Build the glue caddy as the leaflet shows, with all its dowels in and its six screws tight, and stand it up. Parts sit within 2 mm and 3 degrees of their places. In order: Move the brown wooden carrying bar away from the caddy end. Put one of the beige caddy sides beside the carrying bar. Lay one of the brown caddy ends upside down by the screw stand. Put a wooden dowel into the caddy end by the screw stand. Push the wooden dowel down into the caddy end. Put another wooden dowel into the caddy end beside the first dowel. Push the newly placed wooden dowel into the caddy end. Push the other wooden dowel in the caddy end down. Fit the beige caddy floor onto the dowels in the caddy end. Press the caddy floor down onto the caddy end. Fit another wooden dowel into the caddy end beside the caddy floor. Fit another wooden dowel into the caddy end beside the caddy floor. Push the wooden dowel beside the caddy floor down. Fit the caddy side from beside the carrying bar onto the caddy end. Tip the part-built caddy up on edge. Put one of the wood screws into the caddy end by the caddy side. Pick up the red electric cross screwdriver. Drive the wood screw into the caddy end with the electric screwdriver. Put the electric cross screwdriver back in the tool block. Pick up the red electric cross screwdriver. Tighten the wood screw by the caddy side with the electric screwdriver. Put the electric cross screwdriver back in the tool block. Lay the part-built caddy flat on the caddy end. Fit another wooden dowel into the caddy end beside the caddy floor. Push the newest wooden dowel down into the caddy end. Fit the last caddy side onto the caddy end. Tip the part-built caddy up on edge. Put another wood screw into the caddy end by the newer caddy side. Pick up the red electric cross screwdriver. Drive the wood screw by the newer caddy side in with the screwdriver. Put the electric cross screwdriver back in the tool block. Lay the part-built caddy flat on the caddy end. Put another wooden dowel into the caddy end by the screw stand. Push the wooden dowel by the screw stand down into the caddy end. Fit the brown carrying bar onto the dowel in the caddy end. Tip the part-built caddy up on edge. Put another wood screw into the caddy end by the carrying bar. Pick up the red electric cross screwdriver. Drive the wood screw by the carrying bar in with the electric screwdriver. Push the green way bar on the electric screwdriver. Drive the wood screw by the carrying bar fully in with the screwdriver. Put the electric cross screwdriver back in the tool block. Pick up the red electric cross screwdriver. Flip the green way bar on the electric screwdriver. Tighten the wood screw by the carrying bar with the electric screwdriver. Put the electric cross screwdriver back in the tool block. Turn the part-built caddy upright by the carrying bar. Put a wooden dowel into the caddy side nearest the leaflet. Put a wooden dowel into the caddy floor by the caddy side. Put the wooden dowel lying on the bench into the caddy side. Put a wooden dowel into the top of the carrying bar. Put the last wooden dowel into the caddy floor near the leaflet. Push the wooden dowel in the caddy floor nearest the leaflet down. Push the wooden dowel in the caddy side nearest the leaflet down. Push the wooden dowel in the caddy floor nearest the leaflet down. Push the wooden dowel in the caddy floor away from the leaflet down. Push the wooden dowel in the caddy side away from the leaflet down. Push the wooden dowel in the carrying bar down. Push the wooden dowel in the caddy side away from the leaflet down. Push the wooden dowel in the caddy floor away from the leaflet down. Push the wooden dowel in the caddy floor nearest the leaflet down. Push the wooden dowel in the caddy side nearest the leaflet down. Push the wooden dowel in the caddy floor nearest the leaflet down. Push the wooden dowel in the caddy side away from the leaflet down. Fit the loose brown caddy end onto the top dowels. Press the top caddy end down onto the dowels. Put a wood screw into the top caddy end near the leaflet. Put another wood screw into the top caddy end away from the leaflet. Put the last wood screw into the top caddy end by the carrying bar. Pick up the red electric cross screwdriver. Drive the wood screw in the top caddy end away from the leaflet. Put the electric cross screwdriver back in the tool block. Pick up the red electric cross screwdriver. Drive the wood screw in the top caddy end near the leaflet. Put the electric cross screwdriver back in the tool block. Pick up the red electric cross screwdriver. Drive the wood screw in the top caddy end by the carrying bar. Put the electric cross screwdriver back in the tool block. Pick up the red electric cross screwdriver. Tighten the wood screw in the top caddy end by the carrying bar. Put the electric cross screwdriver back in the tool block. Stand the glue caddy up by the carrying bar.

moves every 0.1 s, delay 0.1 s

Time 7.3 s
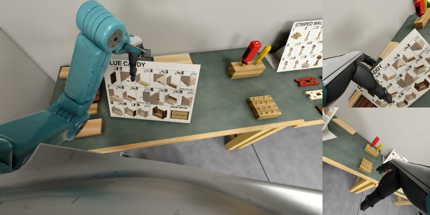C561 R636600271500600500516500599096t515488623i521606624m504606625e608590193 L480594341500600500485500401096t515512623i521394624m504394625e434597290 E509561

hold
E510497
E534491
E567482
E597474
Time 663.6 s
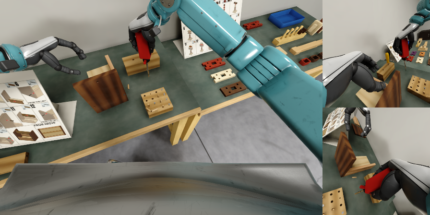C562 R483589357500600500416500555035t501522622i521568625m506575626e559563305 L432586336556582513487524404043t515482624i521424625m504424625e366551243 E500562

hold
hold
R501499500
R503499500 L502500502 B500500502
R506499501500501500500 L505500503 B499501505
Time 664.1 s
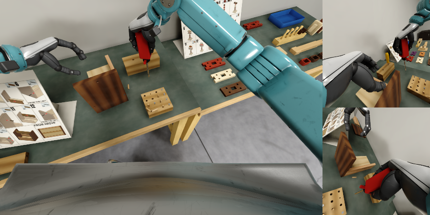C562 R484589357500600500416500555035t501521622i521568625m506575626e559563305 L432586337556582513487524404043t515482624i521424625m504424625e366552244 E500562

R508499502500502500500 L507500504500501500500 B499502507
R510499502500502500500 L509500505500502500500 B499502509
R513499503500502500500 L511500508500503499500 B498502511
R517499504500503500500 L514500509500503500500 B498503512
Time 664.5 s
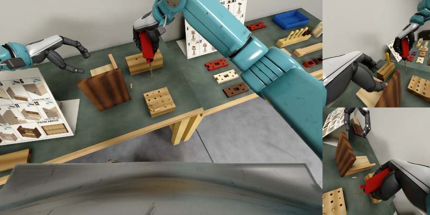C562 R490587356500600500417500556035t501521622i521568625m506575626e565561304 L438584337557582512486524404043t515482624i521424625m504424625e372557245 E500562

R519498503500503500500 L517499509500503500500 B498503514
R519499503500503500500 L518500510500503500500 B497503516
R522499503500504500500 L520500511500504500500 B497504518
R524499503500504500500 L521500511500504500500 B497504520
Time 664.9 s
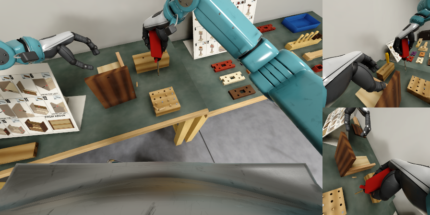C562 R494588359499600500421500561035t501521622i521568625m506575626e567564303 L441585342557582509481524405043t515482624i521424625m504424625e372566253 E500562

R525499504500504499500 L523500511500504500500 B497504521
R527499503500505499500 L524500512500504500500 B496505521
R528498503500505500500 L525499512500505500500 B496505522
R528499502500505500500 L526499511500505500500 B496505523
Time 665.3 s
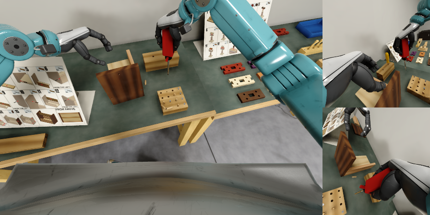C562 R505587362500600500424500565035t501521622i521568625m506575626e575564303 L451584348558582505475523406043t515482624i521424625m504424625e380571263 E500562

R528500502500505500500 L527500511501505500500 B496505523
R529499501500505500500t507527493i499485496 L527500511501504500500 B496505523
R529499500500504500500 L527500510500504500500 B497505523
R528499500500504500500 L527500509500505500500 B497505522
